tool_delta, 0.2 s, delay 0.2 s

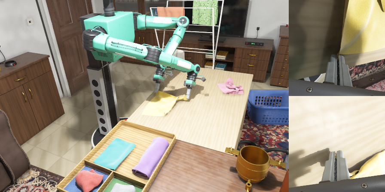R 256 853 1404, -25 85 -47, -39 -53 -75, 2. L 36 853 1518, -24 85 -47, -40 -53 -75, 2. Base. Camera 1668, -3 51 86, 100 7 0

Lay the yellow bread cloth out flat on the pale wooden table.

R500491501499501500498 L500490501499500500498 B500500500
